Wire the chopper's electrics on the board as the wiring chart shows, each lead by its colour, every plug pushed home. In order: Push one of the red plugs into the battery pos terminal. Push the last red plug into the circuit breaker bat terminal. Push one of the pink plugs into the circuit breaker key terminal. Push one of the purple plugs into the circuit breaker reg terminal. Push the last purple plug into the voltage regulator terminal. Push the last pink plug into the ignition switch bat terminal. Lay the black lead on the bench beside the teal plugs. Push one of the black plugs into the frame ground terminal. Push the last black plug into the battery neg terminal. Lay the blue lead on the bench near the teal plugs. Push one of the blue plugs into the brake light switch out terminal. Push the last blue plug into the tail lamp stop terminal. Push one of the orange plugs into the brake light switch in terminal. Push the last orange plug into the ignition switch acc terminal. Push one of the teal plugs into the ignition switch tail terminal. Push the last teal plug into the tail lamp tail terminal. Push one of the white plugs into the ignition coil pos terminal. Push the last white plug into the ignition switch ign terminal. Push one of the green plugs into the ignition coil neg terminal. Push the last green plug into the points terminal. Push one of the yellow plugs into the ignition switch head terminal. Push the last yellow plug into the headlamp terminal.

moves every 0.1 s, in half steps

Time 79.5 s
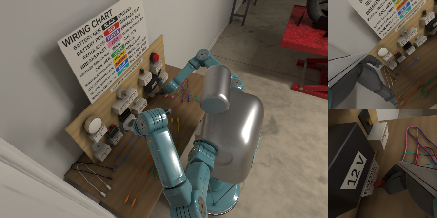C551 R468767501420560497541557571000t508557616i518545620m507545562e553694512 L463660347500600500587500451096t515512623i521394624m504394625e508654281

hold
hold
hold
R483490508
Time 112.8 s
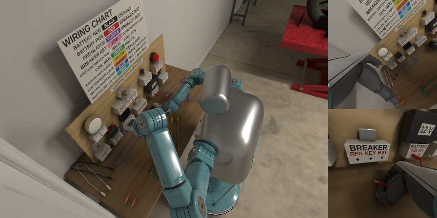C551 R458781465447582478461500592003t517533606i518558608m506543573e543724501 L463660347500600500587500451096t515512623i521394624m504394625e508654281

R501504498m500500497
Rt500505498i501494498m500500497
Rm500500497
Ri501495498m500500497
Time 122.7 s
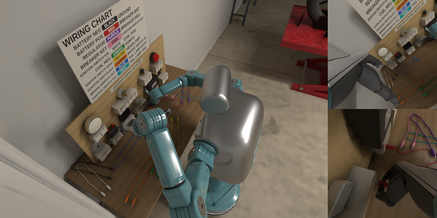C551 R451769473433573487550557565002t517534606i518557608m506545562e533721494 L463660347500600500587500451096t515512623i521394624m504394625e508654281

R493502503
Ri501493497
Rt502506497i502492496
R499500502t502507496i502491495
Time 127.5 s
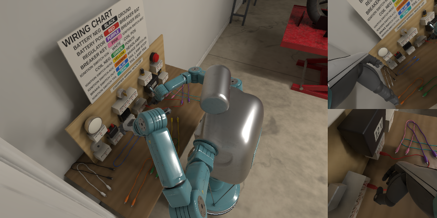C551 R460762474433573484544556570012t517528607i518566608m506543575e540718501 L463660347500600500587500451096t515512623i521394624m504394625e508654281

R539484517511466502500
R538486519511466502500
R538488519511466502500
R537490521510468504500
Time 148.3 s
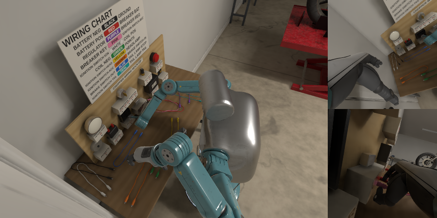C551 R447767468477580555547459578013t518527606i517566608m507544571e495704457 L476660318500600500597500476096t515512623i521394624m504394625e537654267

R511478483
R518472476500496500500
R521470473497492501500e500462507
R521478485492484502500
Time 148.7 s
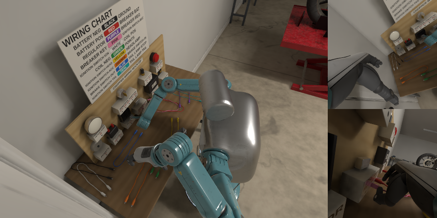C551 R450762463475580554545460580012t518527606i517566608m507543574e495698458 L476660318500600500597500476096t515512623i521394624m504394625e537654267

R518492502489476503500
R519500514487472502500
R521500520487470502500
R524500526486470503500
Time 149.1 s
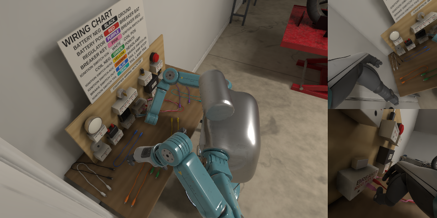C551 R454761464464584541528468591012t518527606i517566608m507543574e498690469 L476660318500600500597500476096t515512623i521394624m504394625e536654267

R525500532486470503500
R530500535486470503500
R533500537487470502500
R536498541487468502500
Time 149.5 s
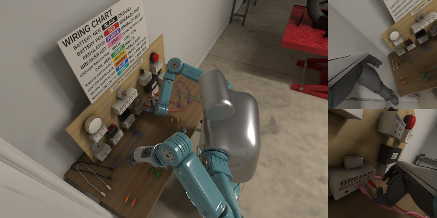C551 R459761471454586523507478597012t518527606i517566608m507543574e506684485 L476660318500600500597500476096t515512623i521394624m504394625e536654267

R538498545486468503500
R537498547485470502500e589496595
R536498548486470503500e606514599
R535498550486470503500e620522591
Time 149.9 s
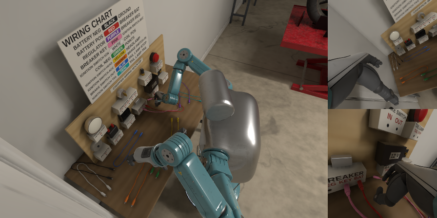C551 R467760480450586503485488598012t518527606i517566608m507543574e525683504 L476660318500600500597500476096t515512623i521394624m504394625e537654266

R535500546486470503500e632528582
R536502544486470503500e644538568
R536502541486468503500e651546552
R535502538486468503500
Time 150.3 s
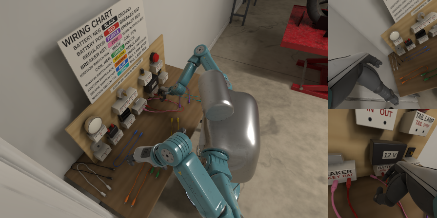C551 R473760487450585485466496594012t518527606i517566608m507543574e554690519 L476660318500600500597500476096t515512623i521394624m504394625e536654267

R533504535486470503500
R530502531491470506500
R535502527496468507500e618552489
R544502520499466509500e611542480
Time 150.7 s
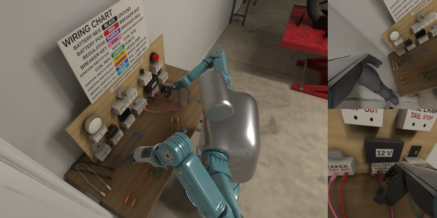C551 R481761494453581466443501582012t518527606i517566608m507543574e582701520 L476660318500600500597500476096t515512623i521394624m504394625e536654267

R555504513501466510500e601522474
R562506510502468508500
R560502506502468508500
R556500502502466508500
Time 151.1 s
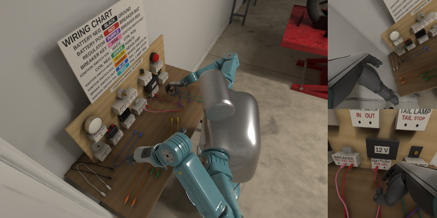C551 R494761496457579456425496566012t518527606i517566608m507543574e601704513 L476660318500600500597500476096t515512623i521394624m504394625e537654266

R552500497500466507500
R535498496501474506500
R519500496501484503500
R510502492500488500500
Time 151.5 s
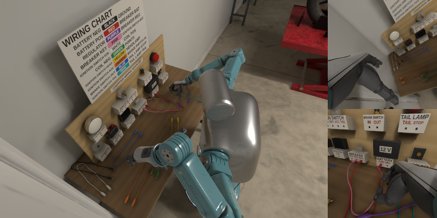C551 R502761495462578450415492552012t518527606i517566608m507543574e605694512 L476660318500600500597500476096t515512623i521394624m504394625e537654266

R509502496500490500500
R512500500503492499500
R511502497503490499500
R507504488500486500500e448440508
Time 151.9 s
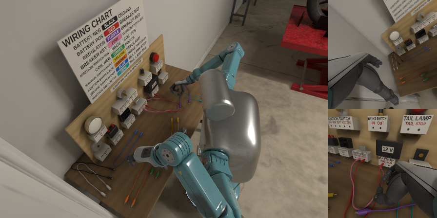C551 R504761495466578448412492546012t518527606i517566608m507543574e599683513 L476660318500600500597500476096t515512623i521394624m504394625e537654266

R513514480500478496500
R518522476503470492500
R520530475503466492500
R520534475501466491500
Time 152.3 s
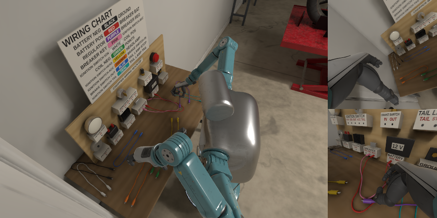C551 R508765490480580444404494526012t518527606i517566608m507543574e587675515 L476660318500600500597500476096t515512623i521394624m504394625e537654267

R518534476501470491500
R515530476503474492500
R509524482503480495500
R505516489502486497500
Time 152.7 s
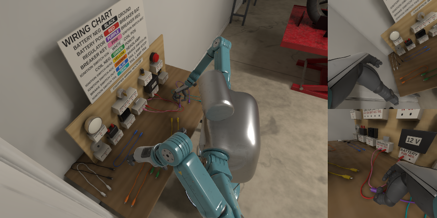C551 R511771485495582442400499507012t518527606i517566608m507543574e578675517 L476660318500600500597500476096t515512623i521394624m504394625e537654267

R501508494
hold
hold
R501502498t500501500i500499500
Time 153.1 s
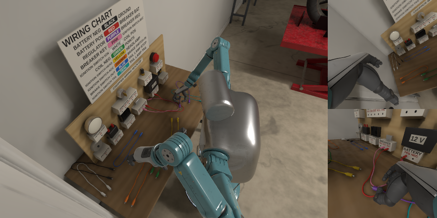C551 R512772484497582443400500504012t518527606i517566608m507543574e577676517 L476660318500600500597500476096t515512623i521394624m504394625e537654267

R500508496500502500500t500502499i500498499
R499514490500504500500t500504499i501496499m500500499
R500518488500504500500t500501500i500499500m499500500
R500522488500504500500t500503499i500497499m500500499
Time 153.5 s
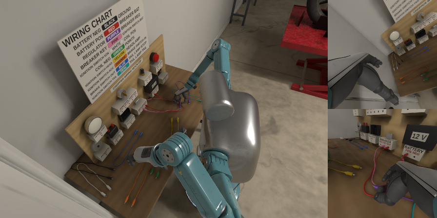C551 R512775482496582443400500507008t518530606i518564607m506543573e578679518 L476660318500600500597500476096t515512623i521394624m504394625e536654267

R499524490500506500500t500499501i500501501m500500501
R500524496
R501522498
R500518500
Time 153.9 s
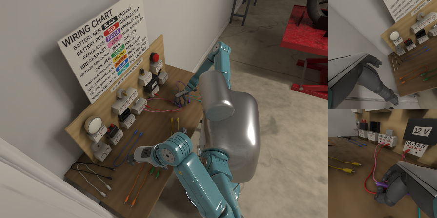C551 R512780481495582443400500509009t518529607i518564608m506543574e580685519 L476660318500600500597500476096t515512623i521394624m504394625e536654267

R500512500
R500506500
R500506500
Rt499500500
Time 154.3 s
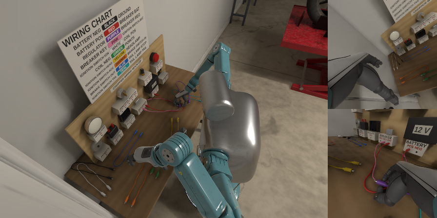C551 R511781481495582443400500509010t518529606i518564608m506543574e580687519 L476660318500600500597500476096t515512623i521394624m504394625e536654267

hold
Rm500501501
hold
Rt499504500i500496500
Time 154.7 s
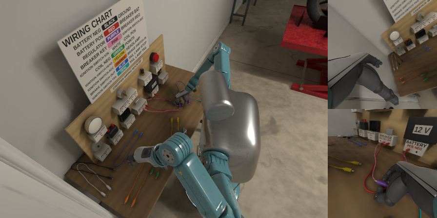C551 R511781481495582443400500509010t518529606i518564608m506544574e580687519 L476660318500600500597500476096t515512623i521394624m504394625e536654267

Rt499505500i500495500m500500501
Rt499500500i500494499
Ri501494500
Ri501495500
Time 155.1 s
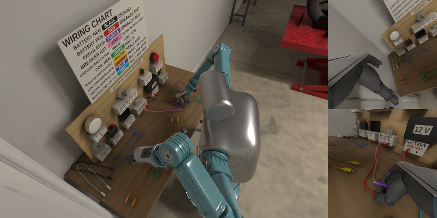C551 R511781481495582443400500509006t518530606i518558608m507544573e580687519 L476660318500600500597500476096t515512623i521394624m504394625e536654267

Ri500499500
Rt499504499i500498498m499500500
Rt500506498i501496497m500500498
Rt500508497i502493496m500500497
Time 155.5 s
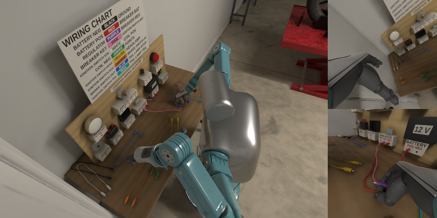C551 R512781481495582443400500509003t519532606i519556607m506544572e580687519 L476660318500600500597500476096t515512623i521394624m504394625e536654267

Rt499507498i501493497m500500497
Rt499507497m500500497
Ri501493497m500500497
Rt499507497m500500497
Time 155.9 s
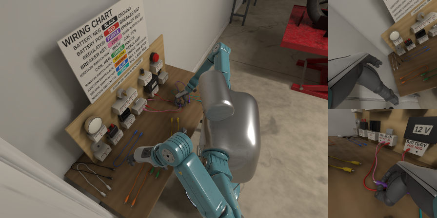C551 R511781481495582443400500509001t520533606i519556608m506544568e580687519 L476660318500600500597500476096t515512623i521394624m504394625e537654267

Ri501492496m500500497
hold
Rm500500497
hold
hold
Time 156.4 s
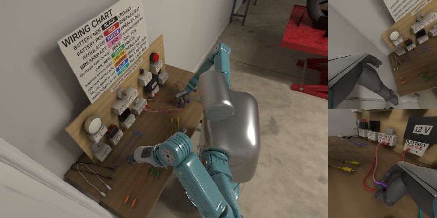C551 R511781481495582443400500509001t520534606i519556608m506544564e580687519 L476660318500600500597500476096t515512623i521394624m504394625e537654267

R502490501m500501498
R500474500
R497460501500506500500t499506497i501493497
R493456500499512497500t499504498i501495498
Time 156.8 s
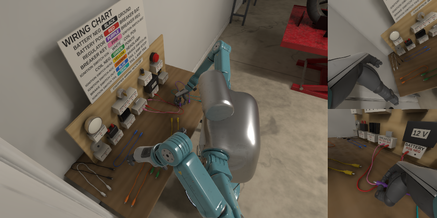C551 R511776481494582443401500511002t519534607i519556608m506545562e581682518 L476660318500600500597500476096t515512623i521394624m504394625e536654267

R478464501498522496500t499503498m500500501
R461476502497528493500i501495498m500500502
R444486503495532492500
R433488501498532492500t500504498i501494497
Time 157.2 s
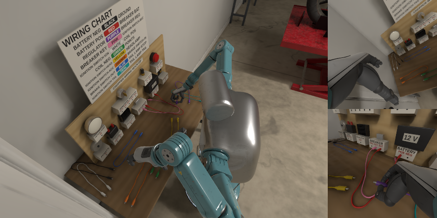C551 R505771482488582443404504526002t518534607i519556608m506545564e585684518 L476660318500600500597500476096t515512623i521394624m504394625e537654267

R430486494498532492500t500505497i501493496
R434482489499532494500m500500499
R440482484501532498500t500506497i502492496
R444480477505532503500t500507497i502491496
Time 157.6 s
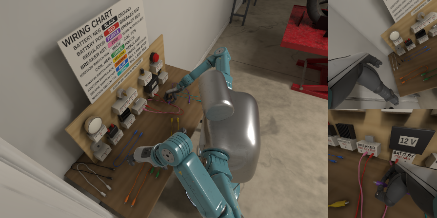C551 R489767479478581446414510550002t518534607i519556608m506545563e583698519 L476660318500600500597500476096t515512623i521394624m504394625e537654267

R443476467509532508500
R442474457510532511500t500507496
R441472451511532512500
R445474452510530511500
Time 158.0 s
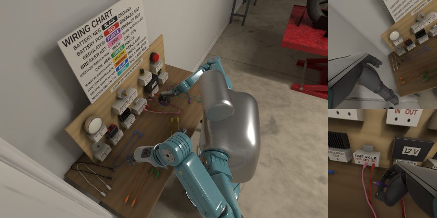C551 R477762471461582459428500569002t518533607i520555608m506545563e571716518 L476660318500600500597500476096t515512623i521394624m504394625e537654267

R463482465507522507500
R479492480505514503500
R487496483503508502500t501505497i500495497e462502493
R488494481502506504500t500503498i499496498e451460507
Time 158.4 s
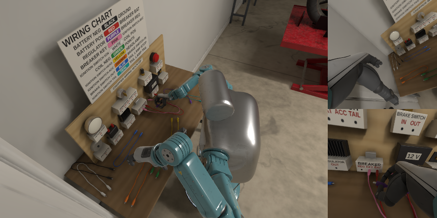C551 R471759466454582467436495577002t518533607i520555608m506545563e560726515 L476660318500600500597500476096t515512623i521394624m504394625e537654267

R490494489503508502500i500496498m500500501e447432514
R493496493502508501500e447430509
R493496493502508501500t500504498e448436501
R489498491504512500500t500503498m500500501e437444491
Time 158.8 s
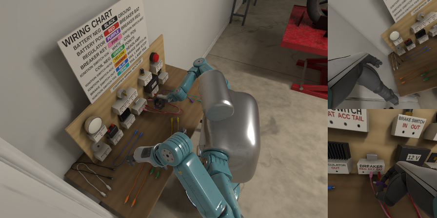C551 R468758463450582471441492581002t518533607i519556609m506545564e548713516 L476660318500600500597500476096t515512623i521394624m504394625e536654267

R481496488508522503500e419458475
R477500484511528502500
R479504480510530499500t501504497e409506453
R483508482511532497500t501505497i501494497m500500499e412504448
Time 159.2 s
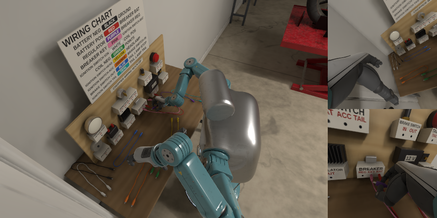C551 R464758461445582486457487589002t518533607i519556609m506545565e531708509 L476660318500600500597500476096t515512623i521394624m504394625e537654267

R483508482511534497500t500504497i501495497e417498441
R486508482510534499500t500505497i501494497e424496436
R487510483510532499500t500504498i501495498e431496436
R486514484509532496500t500503498e435488434
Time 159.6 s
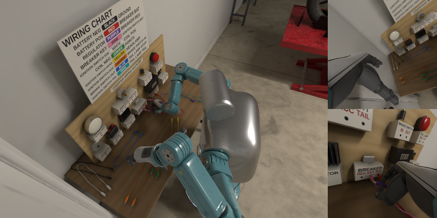C551 R461760458444583505479480596002t519534607i519556609m506545564e515708496 L476660318500600500597500476096t515512623i521394624m504394625e537654267

R486516484509532496500e435470427
R488514485511532497500t500504498i501495497e441458421
R487514487511532497500t500505497i501494496e451464420
R487514490508532498500t500506497i501493496e459478422
